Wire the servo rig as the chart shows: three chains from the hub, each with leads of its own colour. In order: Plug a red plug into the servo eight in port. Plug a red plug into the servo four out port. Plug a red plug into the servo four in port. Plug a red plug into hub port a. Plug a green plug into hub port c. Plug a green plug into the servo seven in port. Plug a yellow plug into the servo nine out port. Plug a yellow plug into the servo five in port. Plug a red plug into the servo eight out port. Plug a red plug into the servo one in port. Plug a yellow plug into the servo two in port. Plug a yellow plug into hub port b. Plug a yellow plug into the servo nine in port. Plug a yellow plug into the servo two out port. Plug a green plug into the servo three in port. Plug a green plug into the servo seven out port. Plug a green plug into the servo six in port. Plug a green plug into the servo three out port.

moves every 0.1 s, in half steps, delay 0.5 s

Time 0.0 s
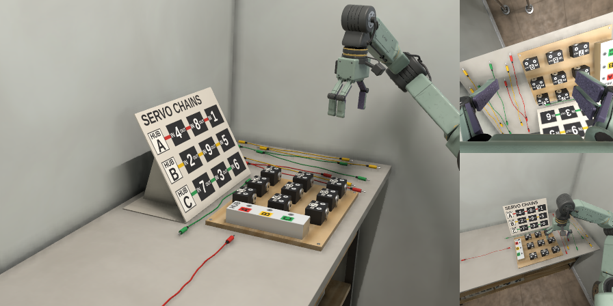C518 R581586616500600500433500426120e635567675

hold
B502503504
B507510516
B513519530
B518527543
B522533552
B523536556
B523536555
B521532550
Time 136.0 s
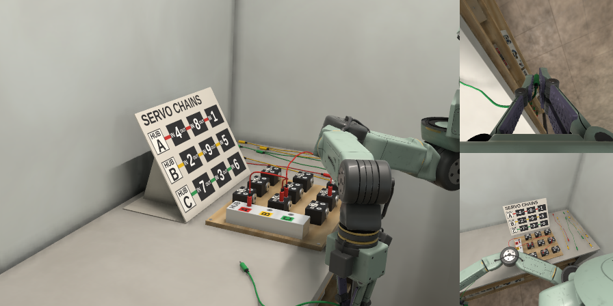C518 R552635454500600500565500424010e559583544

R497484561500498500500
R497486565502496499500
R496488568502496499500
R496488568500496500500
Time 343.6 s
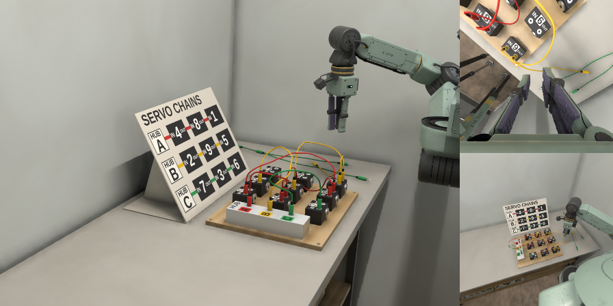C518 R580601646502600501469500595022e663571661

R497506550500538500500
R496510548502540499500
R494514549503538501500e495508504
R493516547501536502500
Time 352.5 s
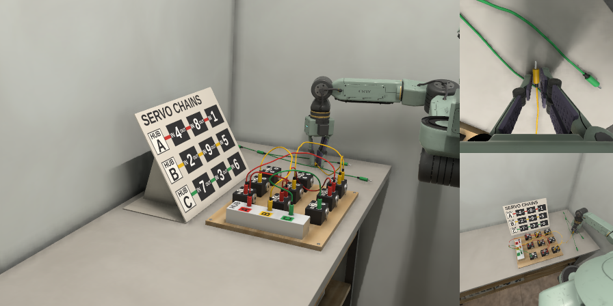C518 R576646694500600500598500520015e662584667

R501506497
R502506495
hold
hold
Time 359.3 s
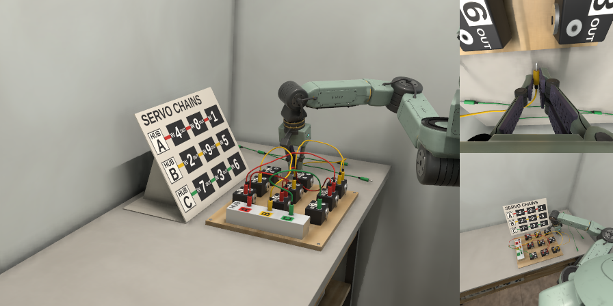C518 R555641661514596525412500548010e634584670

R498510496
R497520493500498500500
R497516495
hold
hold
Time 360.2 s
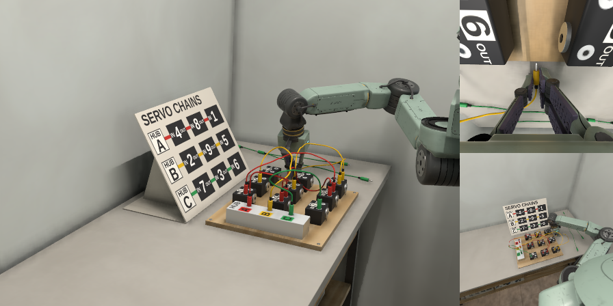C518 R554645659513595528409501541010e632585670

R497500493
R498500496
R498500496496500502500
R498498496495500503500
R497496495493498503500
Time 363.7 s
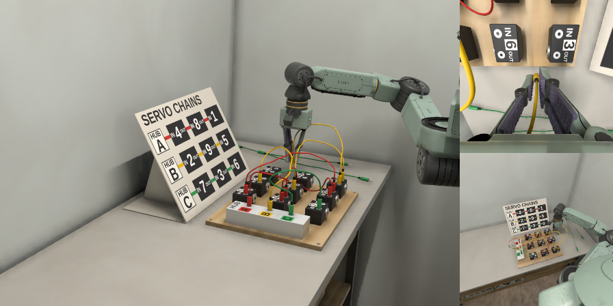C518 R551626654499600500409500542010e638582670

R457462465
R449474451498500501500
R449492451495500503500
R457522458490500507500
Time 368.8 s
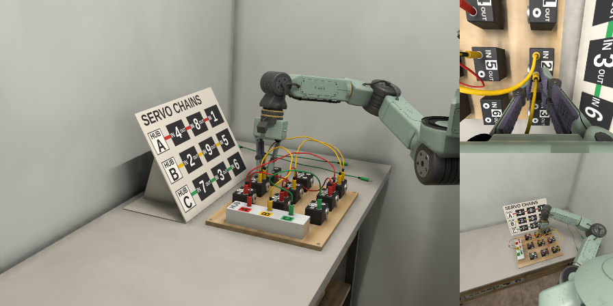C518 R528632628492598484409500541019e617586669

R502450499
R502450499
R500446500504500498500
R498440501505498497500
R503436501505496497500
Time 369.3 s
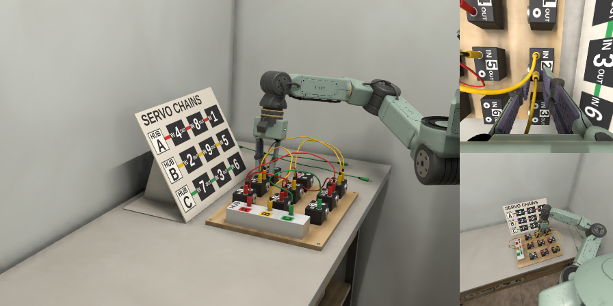C518 R528629628492598484409500541022e617584668

R504434505507496497500
R507438506507494497500
R510446508507490497500
R523452522509482496500
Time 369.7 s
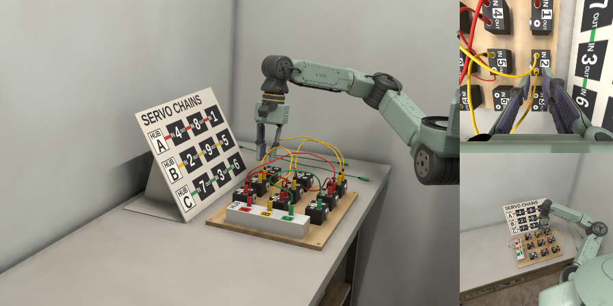C518 R529619628493599485409499541022e616580667

R540454534507476497500
R559460548508472498500
R572464557510470498500
R578476559509470496500
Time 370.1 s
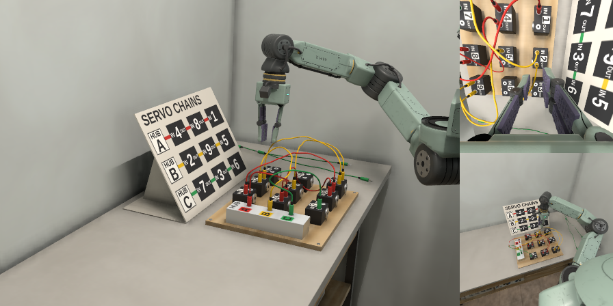C518 R530604629495599490407499537022e614570662

R579488556507468497500e569510512
R584500554504464498500e587504506
R587508546502464499500e598496497
R591516544501462497500e605500494
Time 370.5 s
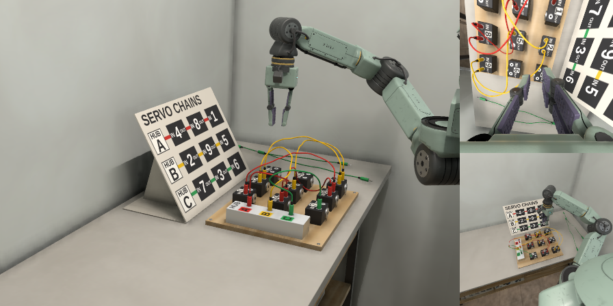C518 R538595636498600495402499522022e619569663

R591522540499462498500e602504488
R591530540499462498500e605508480
R589532536499462498500e599512476
R581532527500464500500e589512473
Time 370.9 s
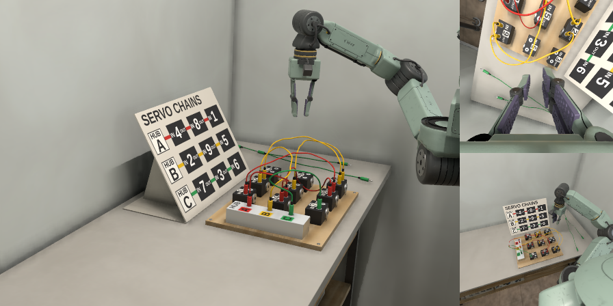C518 R558592649499600500400499494022e641570665

R575532519502466499500e579516475
R566534514501470497500e569512473
R560540512499474498500e564514471
R556548507499476498500e563512465
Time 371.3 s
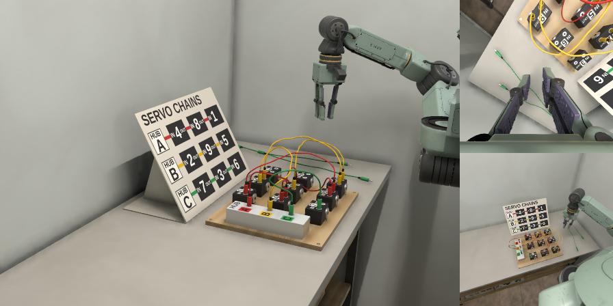C518 R578598658500600500406500466022e664572661

R550552503500480500500e557518467
R547556502500482500500
R543560502500482500500e546530476
R531558501499482498500e538508472
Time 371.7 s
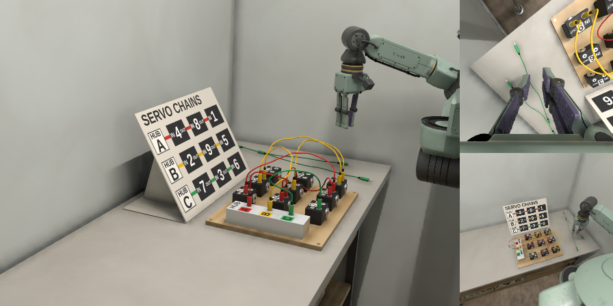C518 R592604662500600501416500446022e677574657

R522556499499484498500
R512550501500488500500
R505548502500492500500
R502548499e507520501
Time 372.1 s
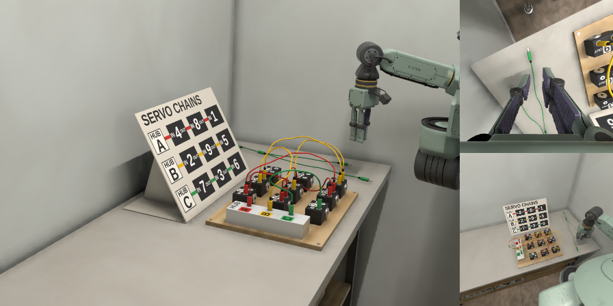C518 R604617663499600500427500431022e692581649

R501544497
R500528500
hold
R500500500
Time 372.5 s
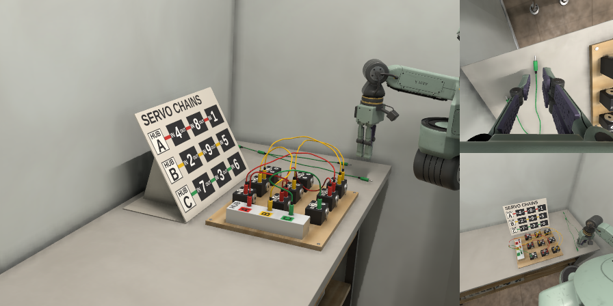C518 R608628663500600500434500424022e696585647

hold
hold
R500506500500498500500
R499514503
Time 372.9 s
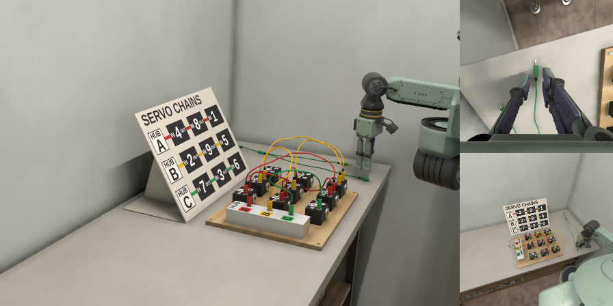C518 R609636663500600500436500423022e697589647

R497520503
R497524503
R498526501
R498524501501498502500
R498520501
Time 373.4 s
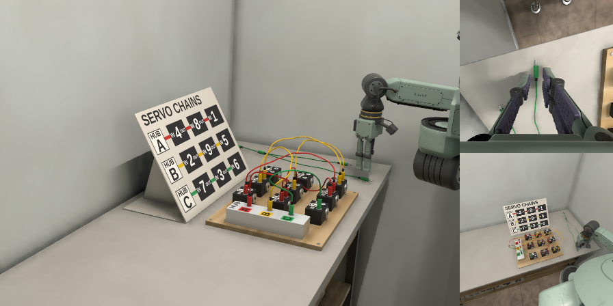C518 R609638663500600500436500423022e697590647

R500516500
R500510500
hold
hold
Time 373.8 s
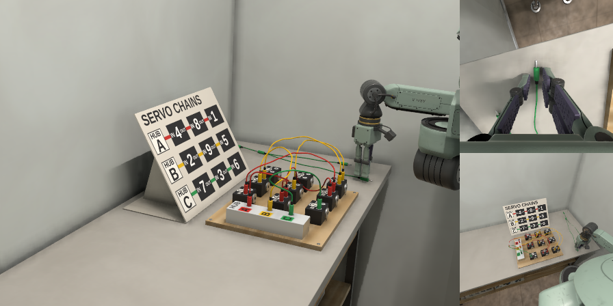C518 R608643663500600500436500423022e697592648

hold
hold
R503500501500500500486
hold
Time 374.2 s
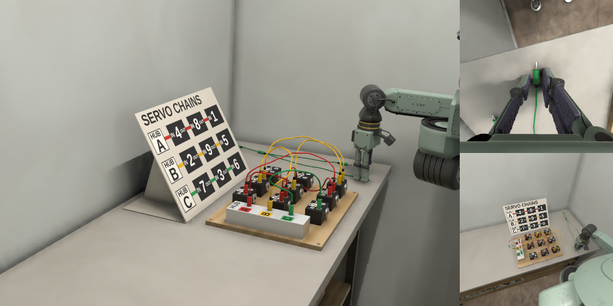C518 R608646664499600500437500422022e697594648

hold
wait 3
R500500500500500500497
hold
hold
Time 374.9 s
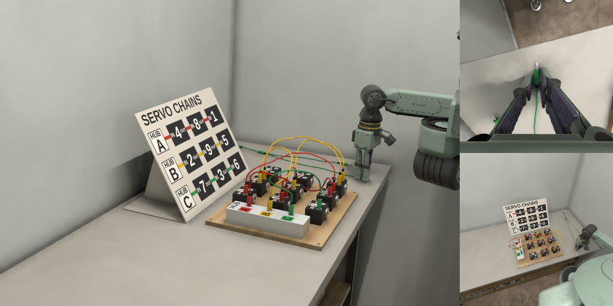C518 R608646664499600500437500422011e697594648

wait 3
R496484502500502500500
R493468503499504498500
R489466505501506497500
R487468506501506497500
R484470508500508500500
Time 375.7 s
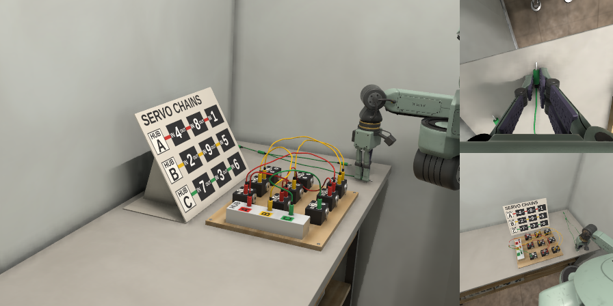C518 R608646664499600500437500422010e697594648

R480472509498512501500
R473472513500514500500
R465470516500516500500
R457470516500518500500e458466519
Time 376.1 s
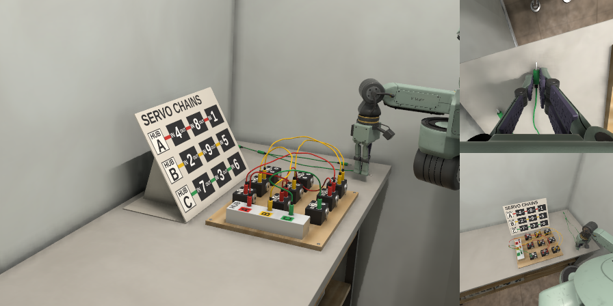C518 R607640664501600501434501425010e694589650

R451474518500518500500
R443476520501520502500
R439482521501522502500
R438488522503522501500
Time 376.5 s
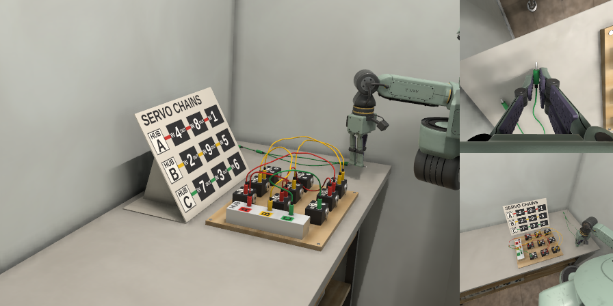C518 R602633667501600500428501431010e688584653

R435492521503526501500
R432498520504530500500
R429502522507534501500e434494524
R426506521508536503500e433510526
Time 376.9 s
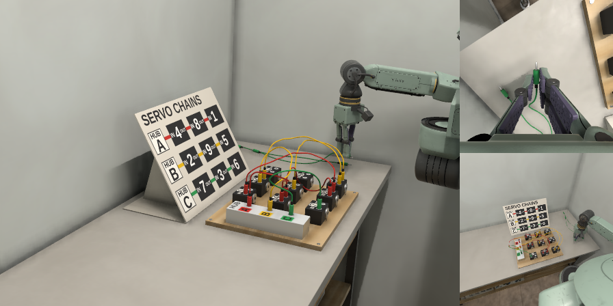C518 R590627671500600500418500442010e677578658

R425508519506536504500
R424510517506536504500
R428512516508536503500
R436514510510534502500e437508511
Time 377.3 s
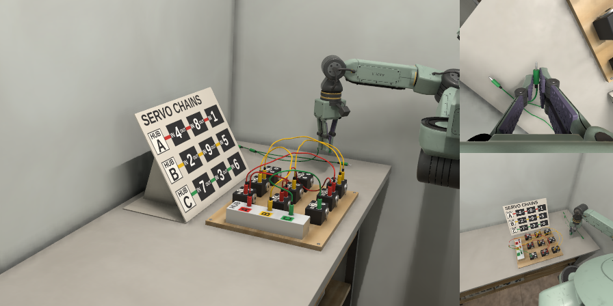C518 R576626676501600502408502461010e662575663

R443516506510534502500e442522513
R450520501512532501500
R451522498514530498500
R455524494514526498500
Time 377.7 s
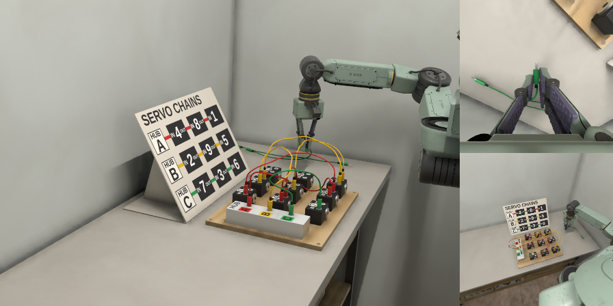C518 R561628679500600505401501484010e650575666

R461524492513526499500
R472522487513524499500
R477520480513520499500
R483518473511516499500
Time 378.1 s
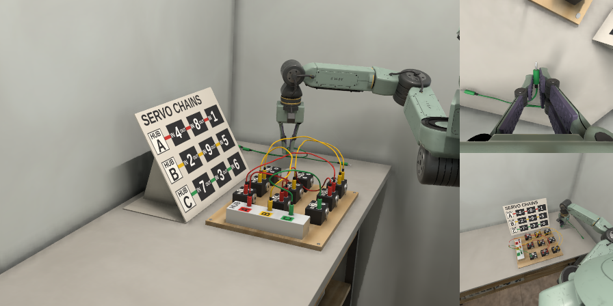C518 R548631681502599512400501510010e637577668

R484514465508512498500
R487512466507510497500
R487514466507508497500
R491520476504506498500
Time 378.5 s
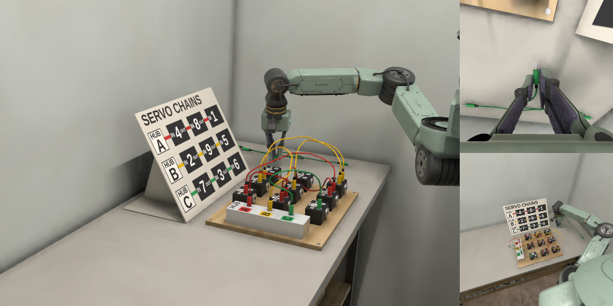C518 R539637678508597522405501531010e624576667

R492524484
R497516493
R499506498500500500500
hold
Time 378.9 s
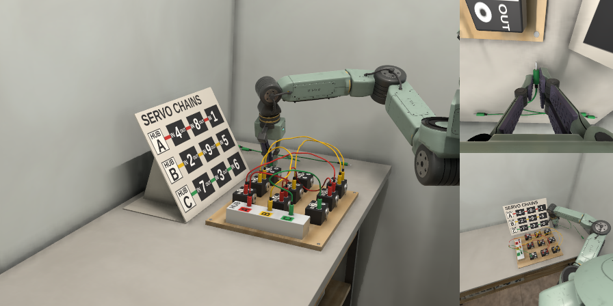C518 R536640671512595527409500540010e617575665

hold
hold
hold
R501498493
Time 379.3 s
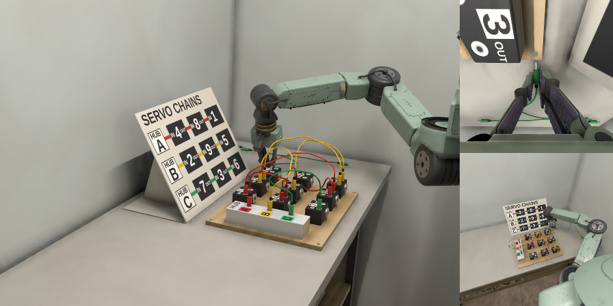C518 R535644668513595528409500542010e615576665

R501498488501500502500
R499500487
R498502490
R497500493498500501500
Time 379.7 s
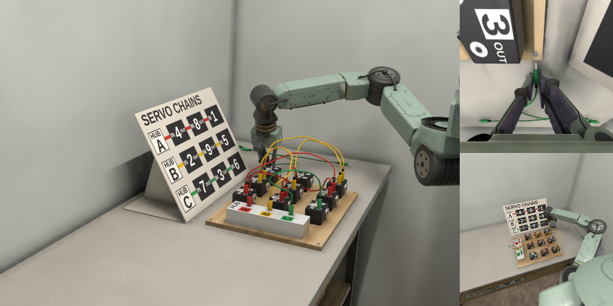C518 R535644668514595528409500542010e615576665

hold
R500496496495498503500
R500494496493498503500
R497492495491500504500
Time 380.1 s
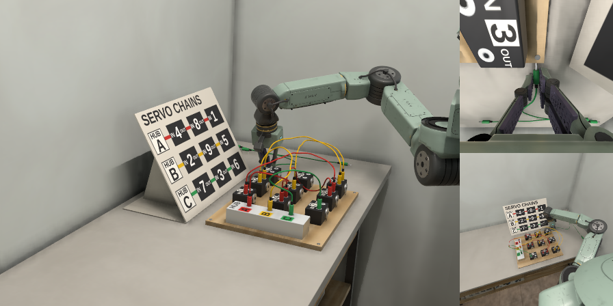C518 R535644667513595528409500542010e615576665

R497490493489500505500
R495488489489500505500
R494488487487500506500
R493488485485498507500
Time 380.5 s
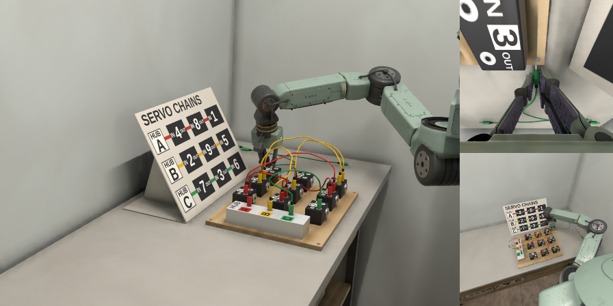C518 R535644666512595527409500542010e616576665

R492490484485498507500
R491494484485498507500
R492494486485500507500
R493494490485500507500
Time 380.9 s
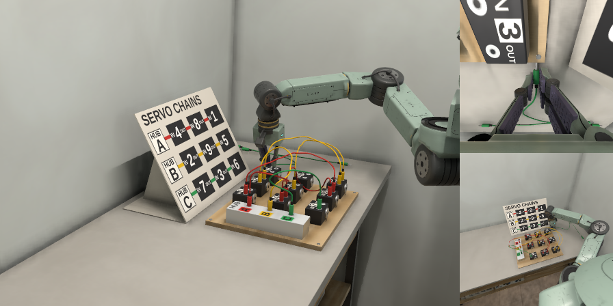C518 R535643666510597521410500543011e618577666

R492496488485500507500
R494500487487500506500
R495502489489500505500
R497504493493500503500
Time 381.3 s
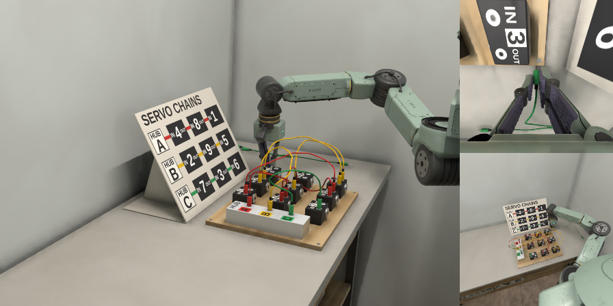C518 R534640664505599512409500542011e621579667

hold
hold
R500502500
R501496502498500501495
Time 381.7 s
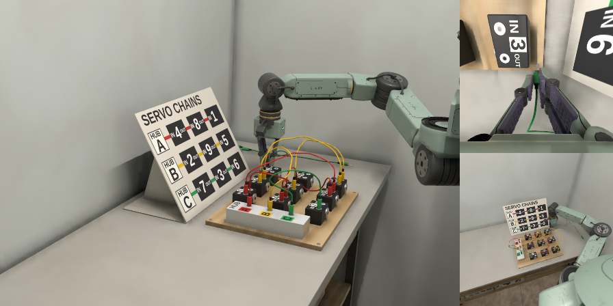C518 R533639662501600503409500542010e622581668

R499482503
R499466503
R500458500
R501456497
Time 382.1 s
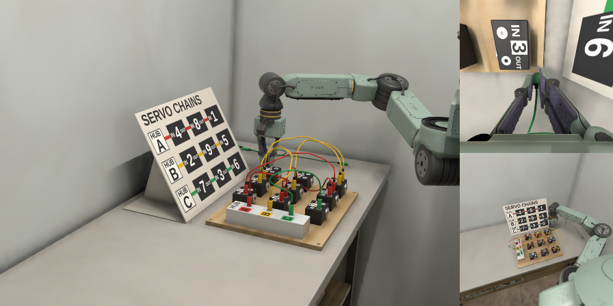C518 R533638661500600501409500542010e622581669

R499452494
R499450487
R496446482
R495440476
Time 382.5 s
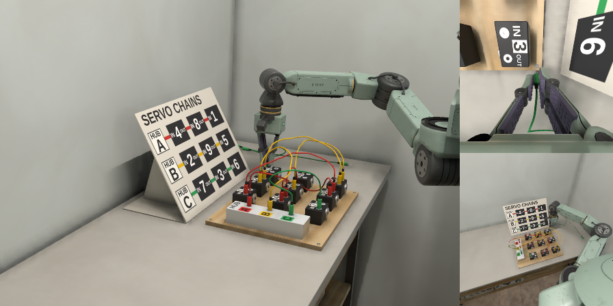C518 R533635662500600500409500542010e623580668

R495438469505498497500
R495440460511498495500
R497438446520500491500e462462471
R498440439527500487500e452464467
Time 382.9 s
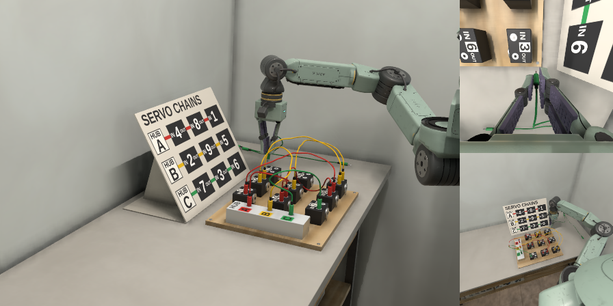C518 R532623660500600500409500542010e622574666

R497446440534500487500
R495466450530500488500
R490502469519500493500
R487536491507500497500
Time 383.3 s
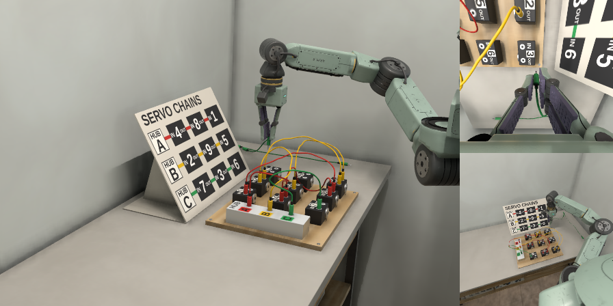C518 R531611653501600504409499541010e619568662

R485562500
R483574501
R494570501
R504558500
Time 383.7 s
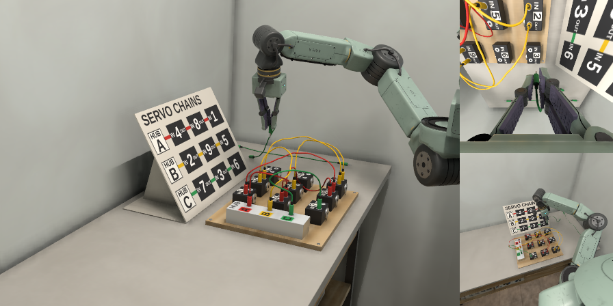C518 R531600641510596526409498541010e609558653

R512546497
R515536495
R523526492
R530518488
